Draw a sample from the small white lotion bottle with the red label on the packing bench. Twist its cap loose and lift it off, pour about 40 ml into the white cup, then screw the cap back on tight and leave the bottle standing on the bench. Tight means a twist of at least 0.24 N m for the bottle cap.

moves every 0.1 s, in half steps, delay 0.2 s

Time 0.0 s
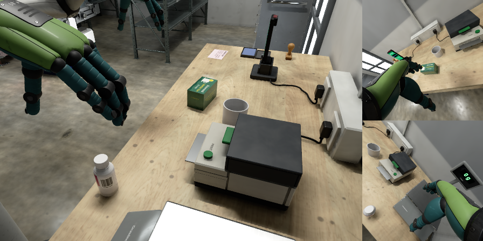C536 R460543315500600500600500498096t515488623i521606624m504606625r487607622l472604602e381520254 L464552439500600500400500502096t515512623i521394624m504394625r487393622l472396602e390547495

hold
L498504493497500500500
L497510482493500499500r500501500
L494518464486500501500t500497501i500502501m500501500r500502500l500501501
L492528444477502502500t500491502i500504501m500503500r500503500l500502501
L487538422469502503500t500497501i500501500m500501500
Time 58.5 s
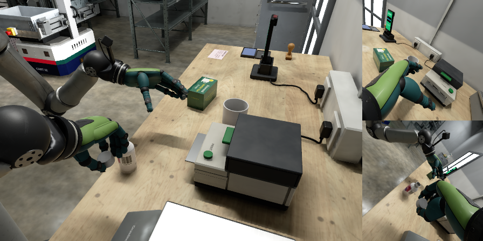C536 R456591336520597517522479595022t514529624i521565625m504566625r488560621l473562609e379556251 L490585392562546436426506433096t515510624i521397625m504396625r488396622l472398604e383620431

R507546501507514495500e487522494 L584518536499450502500l501500500e557480454
R507544501507514495500 L583522538499450502500l501500500e559474466
R507544501508514494500 L583522541499450502500e567464475
R506542502508514494500 L582520540499452502500l499499500
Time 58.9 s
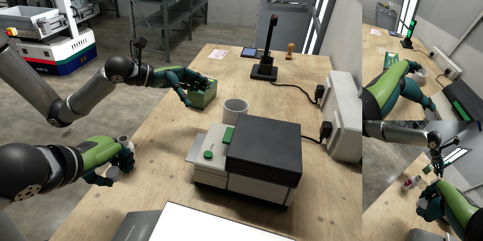C536 R458601336526595520531473591022t515529624i520565625m504565625r488560621l473562609e376561249 L510587402580546462456503410096t515512623i521394624m504394626r487393622l472396603e397616419

R506536502505512494500 L579520540499454502500e571450474
R504528501504508495500 L567518530499462502500e566450487
R503520500504506498500 L546512526499474502500
R501510498 L524508512499486502500
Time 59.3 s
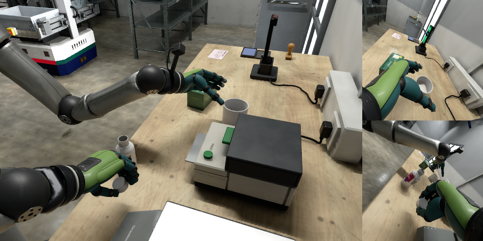C536 R459609336532592521539467586022t515529624i520565625m504565625r488560621l473562609e374566249 L528592411588547492490501401096t515512623i521394624m504394625r487393622l472396603e412606415

hold
L503500500
L500500500
hold
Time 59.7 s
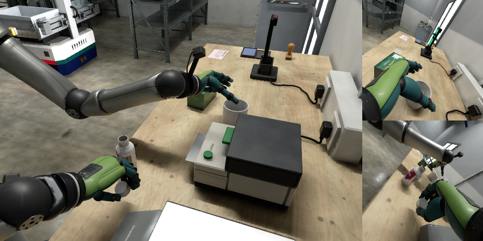C536 R460611336533592522540465585022t515529624i520565625m504565625r488560621l473562609e373567249 L532593414588547499499500400096t515512623i521394624m504394626r487393622l472397603e415604413

L500506500
L503512503
L506524502
L509534502
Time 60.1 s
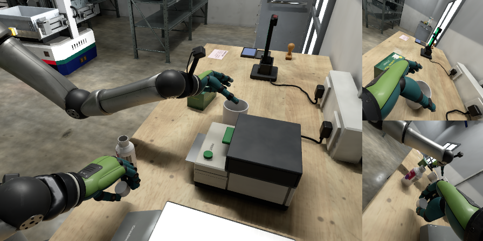C536 R460611336533592522540465585022t515529624i520565625m504565625r488560621l473562609e373567249 L533594414588547499499500400096t515513623i521394624m504394626r487393622l472397603e414604413

L510538501
L510538503t500498501i500502501m500502500r500502500l500501500
L509536502t500499501i500500501m500501500r500501500l500499500
L509534502i500501501m500502500r500501500l500499500
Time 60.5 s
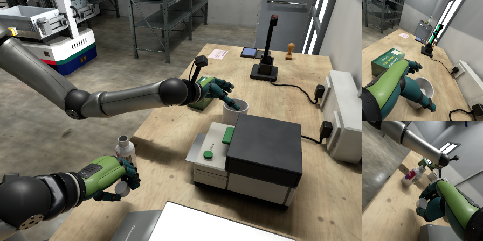C536 R460611336533592522540465585022t515529624i520565625m504565625r488560621l473562609e373567249 L535601415588547499499500400096t515512623i521394624m504394625r487393622l472397603e414604413

L507528501m500501500l500498499
L504526501t500499501
L503522500
L503516500
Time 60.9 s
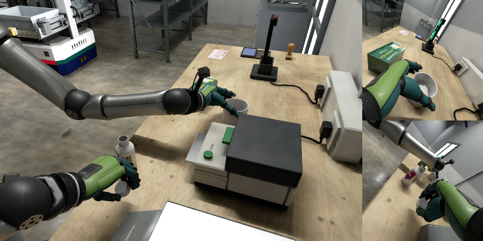C536 R460611336533592522540465585022t515529624i520565625m504565625r488560621l473562609e373567249 L536608415588547499499500400096t515511623i521396625m504395625r488395622l472397603e414605413

L502510501t500501500
hold
hold
Lt500496501i500505501m500503500r500503500l500502501
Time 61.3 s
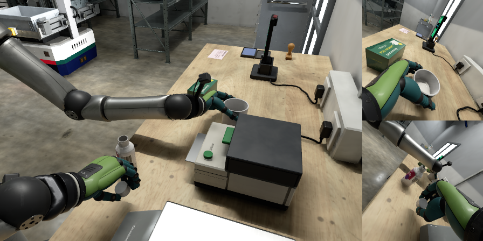C536 R460611336533592522540465585022t515529624i520565625m504565625r488560621l473562609e373567249 L537611415588547499499500400096t515511623i521396625m504395625r488395622l472397603e414605413

Lt500494501m500505500r500505500l500504502
Ll500502501
Lt500489502i500505501m500501500r500503500l500502501
Lt501478503i499511501m500504500r500505500l500504502
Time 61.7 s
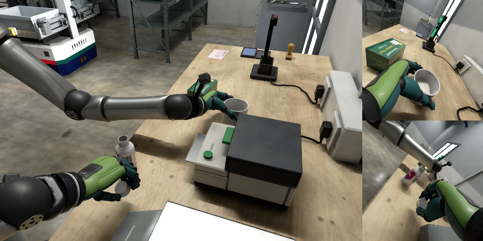C536 R460611336533592522540465585022t515529624i520565625m504565625r488560621l473562609e373567249 L537611415588547499499500400093t515507624i521401626m504399625r488399622l472400604e414605413

Lt501469502i499516502m500507501r500501500l500501501
Lt501480501i499512502m500505501r500503500l500502501
Lt500488499i500513501m500503500r500503500l500503501
Lt501485499i500518501m500504500
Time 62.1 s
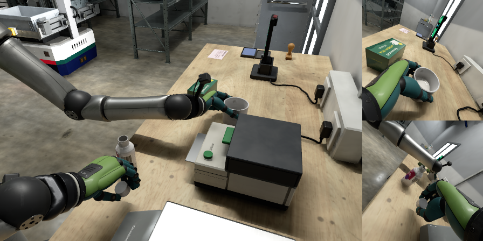C536 R460611336533592522540465585022t515529624i520565625m504565625r488560621l473562609e373567249 L537611415588547499499500400073t515492627i521404626m504404626r488402622l472401605e414605413

Lt502467495i500526500m500508499r500502500
L501498498t503461494i499526500m500508500
L501494498t503460491i499528498m500510499r500502500l500498499
L501490498i499529498m500511499r500503500l500499500
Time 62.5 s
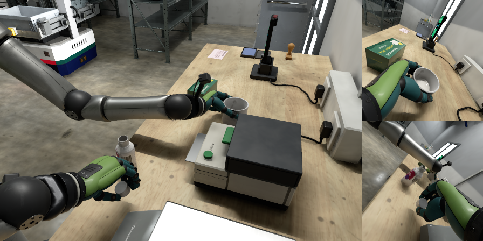C536 R460611336533592522540465585022t515529624i520565625m504565625r488560621l473562609e373567249 L537611415588547499499500400070t514492626i521406626m504406626r488405622l473408608e414605413

L500480497t504461491e506494505
L498468499t505460492r500507500
L497458500
L494454501
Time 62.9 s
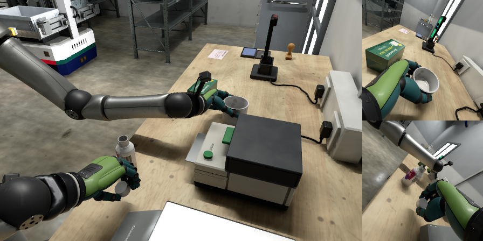C536 R460611336533592522540465585022t515529624i520565625m504565625r488560621l473562609e373567249 L537608415588547499499500400070t514492625i521407626m504407625r488407622l473408608e415604413

L494464501
L497478500
L497488500
hold
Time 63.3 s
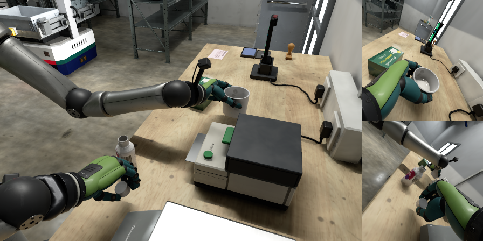C536 R460611336533592522540465585022t515529624i520565625m504565625r488560621l473562609e373567249 L536600415588547499499500400070t515492626i521407626m504407625r487409621l473407608e415603413

L500500500
Rt503528490m501493498
L498498499
L494494498
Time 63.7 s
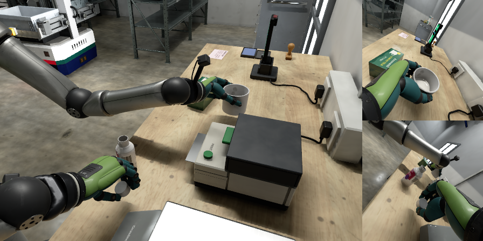C536 R460611336533592522540465585022t515529624i520565625m504565625r488560621l473562609e373567249 L536599415588547499499500400070t515492626i521407626m504407625r487409621l473407608e415603413

L488486495500504500500
L481476492502508501500
L471468491502510501500
L462464486502514501500
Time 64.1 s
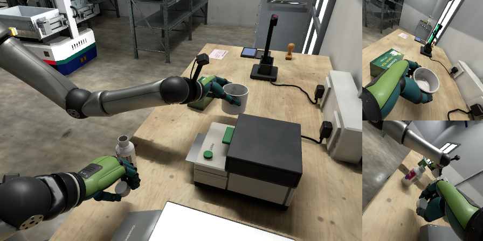C536 R460611336533592522540465585022t514528624i520565625m504566625r488560621l473562609e373567249 L534597414588547497497501400070t515492626i521407626m504407625r487409621l473407608e414604414

L453466484502518501500
L441470480502526501500e464526537
L433476478503534503500
L427484475503538503500
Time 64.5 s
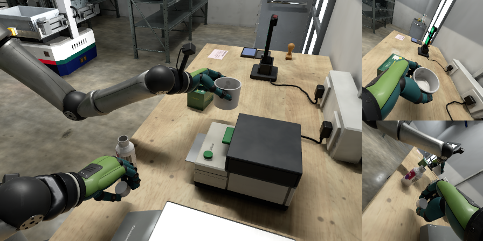C536 R460611336533592522540465585022t514528624i520565625m504566625r488560621l473562609e373567249 L525589410587548487485501401070t515492626i521407626m504407625r487409621l473407608e408609419

L424488473503540503500
L420492475502544504500e448518566
L423494477502544504500t502459492m500509500
L426496477503542503500
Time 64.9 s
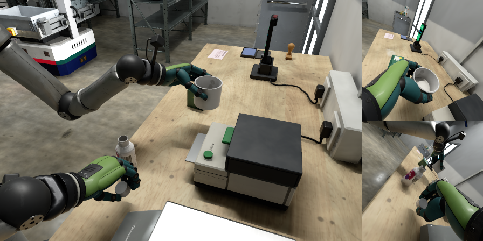C536 R460611336533592522540465585022t514528624i520565625m504566625r488560621l473562609e373567249 L508586404578551464457503410070t515492626i521407626m504407625r487409621l473407608e396615431

L426496477503542503500
L424498476503542505500e458492572
L425500474503542505500
L425502471502542504500
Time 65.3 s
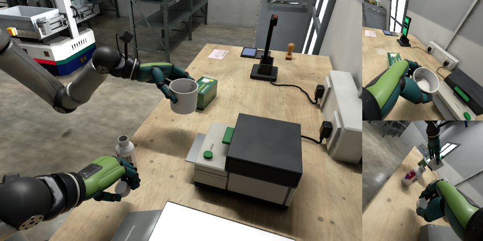C536 R460611336533592522540465585022t514528624i520565625m504566625r488560621l473562609e373567249 L491585398562554443431504428070t515492626i521407626m504407626r487409621l473407608e386615445

Rt505528489i500479492m500492497 L424502473502540504500
L427504475502540504500e464476561
L430504475502540504500
L431502476505536504500
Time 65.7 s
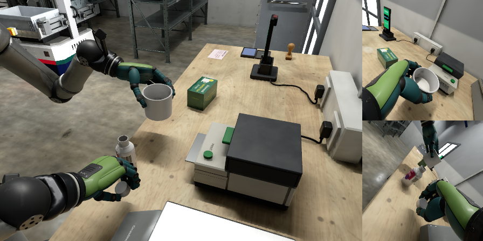C536 R460611336533592522540465585022t514529624i521565625m503566625r488560621l473562609e373567249 L473586391540557428412503452070t515492626i521407626m504407626r487409621l473407608e378612458

L437502476506532505500
L451502477510526506500
L470498480516518506500
L487496484522510505500
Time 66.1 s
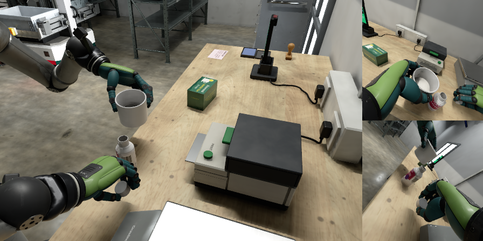C536 R460611336533592522540465585021t515529624i522565625m503566625r488560621l473562609e373567249 L458587385519561423403501477070t514492626i521407626m504407626r487409621l473407608e375607467

L497496487526504503500
L502494488527502505500
L503494487529500506500
L505496488527500505500
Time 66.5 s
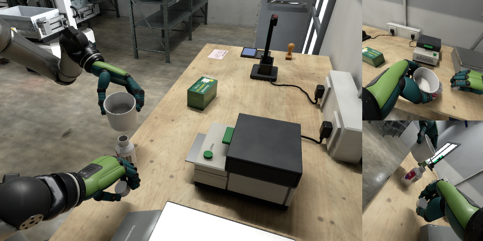C536 R460611336533592522540465585021t515529624i522565625m503566625r488560621l473562609e373567249 L454587382512574434401501484070t514492626i521407626m504407626r487409621l473407608e387601468

L503496487526500503500
L503496484526500503500
L504496483525500505500
L504496485522500505500
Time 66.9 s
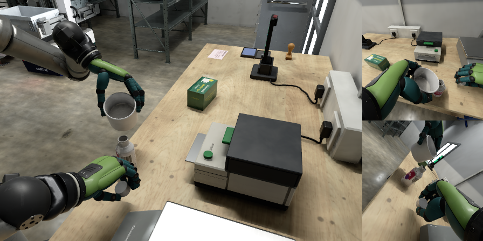C536 R460611336533592522540465585021t515529624i522565625m503566625r488560621l473562609e373567249 L455586379509586450401501483070t515492626i521407626m504407626r487409621l473407608e402596463

L503498490519500503500
L501498493514500502500
L499498494507502501500
hold
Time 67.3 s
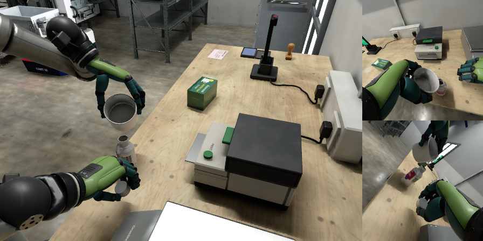C536 R460611336533592522540465585021t515529624i522565625m503566625r488560621l473562609e373567249 L456586377507593465401501483070t515492626i521407626m504407626r487409621l473407608e410593456

L500500500502500501500
hold
hold
hold
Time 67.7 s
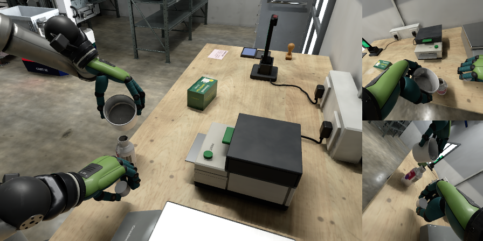C536 R460611336533592522540465585021t515529624i522565625m503566625r488560621l473562609e373567249 L456586377506594467401500484070t515492626i521407626m504407626r487409621l473407608e411593455

hold
hold
hold
hold
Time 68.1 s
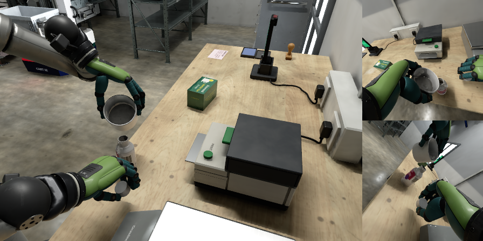C536 R460611336533592522540465585021t515529624i522565625m503566625r488560621l473562609e373567249 L456586377506594467401500484070t515492626i521407626m504407626r487409621l473407608e411593455

hold
hold
hold
hold
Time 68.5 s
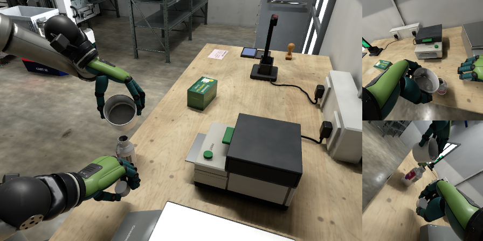C536 R460611336533592522540465585021t515529624i522565625m503566625r488560621l473562609e373567249 L456586377506594467401500484070t515492626i521407626m504407626r487409621l473407608e411593455

hold
hold
Rt505527490m501491497 L500500500503500500500
L500498497506500499500
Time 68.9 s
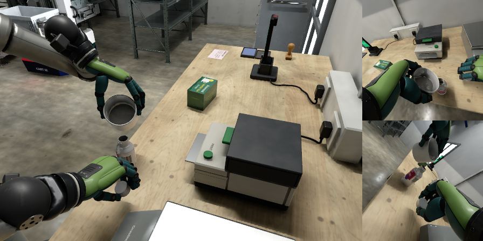C536 R460611336533592522540465585021t515529624i522565625m503566625r488560621l473562609e373567249 L456586377506594467401500484070t515492626i521407626m504407626r487409621l473407608e411593455

L499496494509500502500e520484491
L501496493513500503500e529474490
L502496491516500503500e532472487
L502496491516500503500e531474482
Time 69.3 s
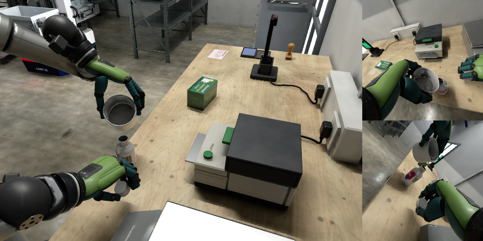C536 R460611336533592522540465585021t516528624i522565625m503565625r488560621l473562609e373567249 L456586376505596472401500484070t515492626i521407626m504407626r487409621l473407608e415590454

L502498491516500503500e531472482
L501498490516500503500e533464486
L501496490516502503500e536448494
L501496493517500501500e537432502
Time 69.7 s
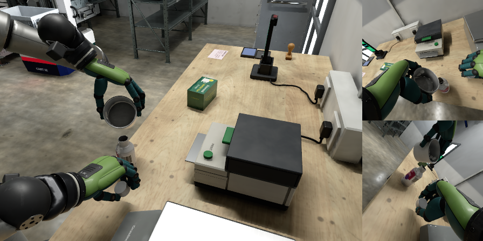C536 R460611336533592522540465585021t516528624i522565625m503565625r488560621l473562609e373567249 L456586374503599484401500484070t515492626i521407626m504407626r487409621l473407608e422583450

L501496493517500501500e537424502
L502496494517500504500e533428498
L501496496515500504500e528434495
L501496496513500503500e522442492
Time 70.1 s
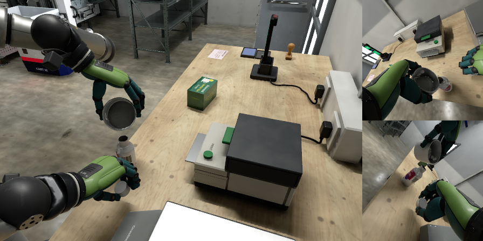C536 R460611336533592522540465585021t516528624i522565625m503565625r488560621l473562609e373567249 L456585373501600497401501484070t515492626i521407626m504407626r487409621l473407608e430568450

L500496497512500502500e516458493
Rt502528490i498478492 L500496497507500501500e511474493
hold
L500498500
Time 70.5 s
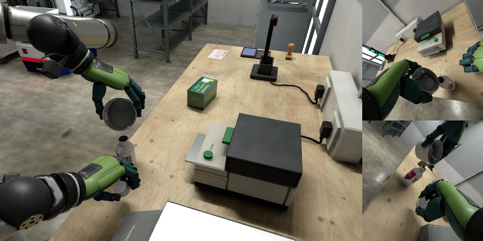C536 R460611336533592522540465585021t516528624i522565625m503565625r488560621l473562609e373567249 L456585373499600507401501484070t515492626i521407626m504407626r487409621l473407608e434558448

hold
hold
hold
hold
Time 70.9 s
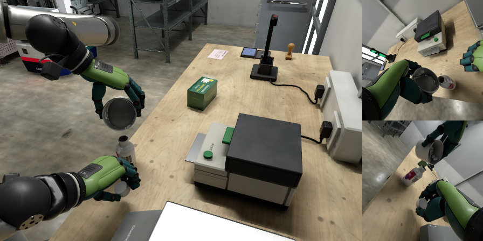C536 R460611336533592522540465585022t515528624i521565625m503565625r488560621l473562609e373567249 L456584373499600507401501484070t515492626i521407626m504407626r487409621l473407608e434558448

L500500500503500500500
L501498498504500501500e504488495
L501498496506500502500e508476494
L499498494507500501500e511470491
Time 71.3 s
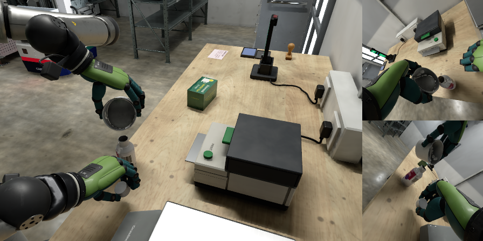C536 R460611336533592522540465585022t515528624i521565625m503565625r488560621l473562609e373567249 L456584373499600508401501484070t515492626i521407626m504407626r487409621l473407608e434557448

L499498494507500501500e510470488
L501498496509500502500e510470488
L501496496509500502500e509470486
L501496496509500502500e509470486
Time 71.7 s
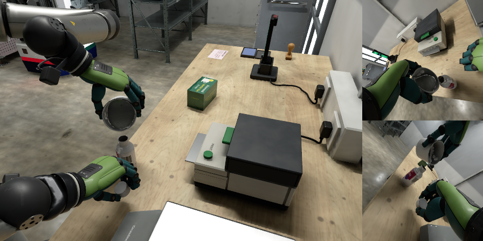C536 R460611336533592522540465585022t515528624i521565625m503565625r488560621l473562609e373567249 L456584372498599514401500484070t515492626i521407626m504407626r487409621l473407608e436551446

L501498496510500501500e507472485
L501498496510500501500e507474485
L501496496509500502500t503460492i498529499r502504500e507474485
L500496497507500501500e506476487
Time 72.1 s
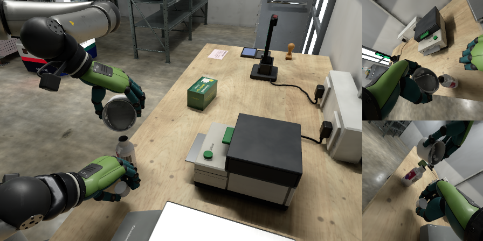C536 R460611336533592522540465585022t515528624i521565625m503565625r488560621l473562609e373567249 L456584371497598521401501484070t515492626i521407626m504407626r487409621l473407608e438544442

L500498497506500499500
L501498498504500501500e502488494
Rt502528490i499479492m502492497
hold
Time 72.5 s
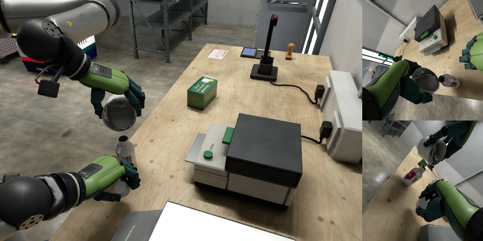C536 R460611336533592522540465585022t515528624i521565625m503565625r488560621l473562609e373567249 L457583371497597526401501484070t515492626i521407626m504407626r488409621l473407608e439541440

hold
hold
hold
hold
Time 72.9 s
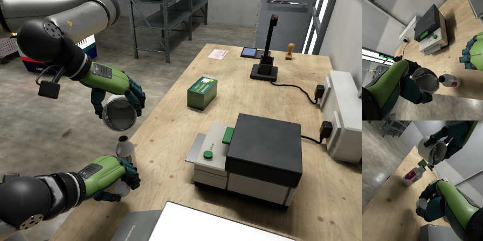C536 R460611336533592522540465585022t515528624i520565625m505565625r488560621l473562609e373567249 L457583371496596526401500484070t515492626i521407626m504407626r488409621l473407608e439540440

L498500499
L498500499503500500500e501484496
L498498499504500501500
L501496498e501480496
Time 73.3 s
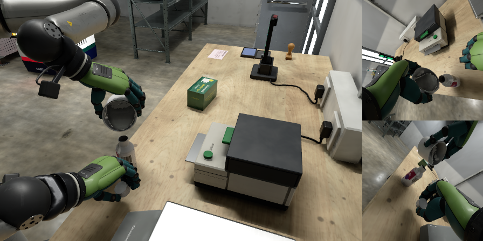C536 R460611336533592522540465585022t515528624i520565625m505565625r488560621l473562609e373567249 L457583371496596526401500484070t515492626i521407626m504407626r488409621l473407608e439539440

L501500498503500500500t502460492r500504501e501478496
L501498498503500500500
L500498497504500501500r500505500e501482493
L501498498
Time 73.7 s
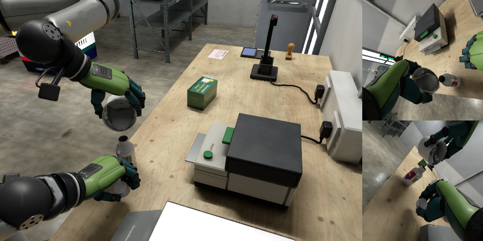C536 R460611336533592522540465585022t515528624i520565625m505565625r488560621l473562609e373567249 L457583371496596529401501484070t515492626i520407626m504407626r488409622l473407608e439535438

Le500480497
L500498500502500501500
L500498500r500503500
hold
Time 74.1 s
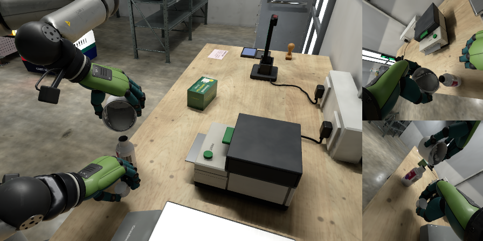C536 R460611336533592522540465585022t515528624i520565625m505565625r488560621l473562609e373567249 L457583370496595530401501484070t515492626i520407626m504407626r488409622l473407608e439532437

hold
hold
L500500500503500500500e500486497
hold
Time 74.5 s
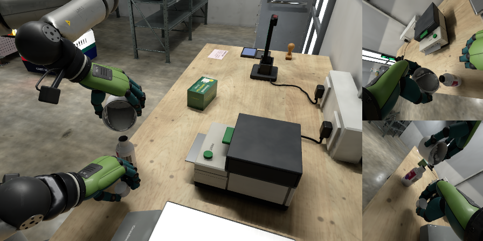C536 R460611336533592522540465585022t515528624i520565625m505565625r488560621l473562609e373567249 L457583370495595531401500484070t515492626i520407626m504407626r487409622l473407608e440532437

L500498497503500500500e499480492
L500498497504500501500e499476489
hold
L501498498503500500500e499484494
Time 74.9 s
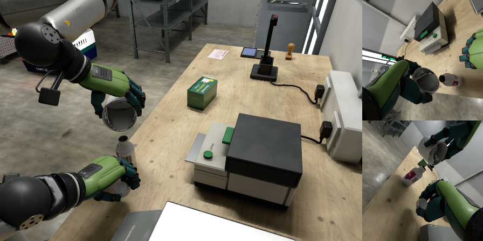C536 R460611336533592522540465585022t515528624i520565625m505565625r488560621l473562609e373567249 L457583370495594533401500484070t515492626i520407626m504407626r487409622l473407608e439527435

hold
L498500499
hold
hold
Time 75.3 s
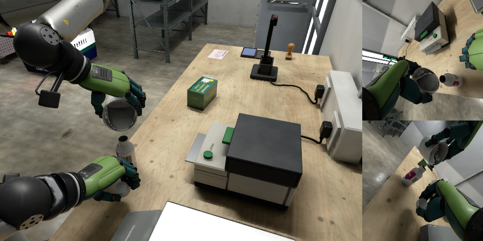C536 R460611336533592522540465585022t515528624i520565625m505565625r488560621l473562609e373567249 L457583370495594534401501484070t515492626i520407626m504407626r487409622l473407608e439525435

hold
L500498500502500501500t501460492i500529499e500490497
Le498482493
L500498497503500500500
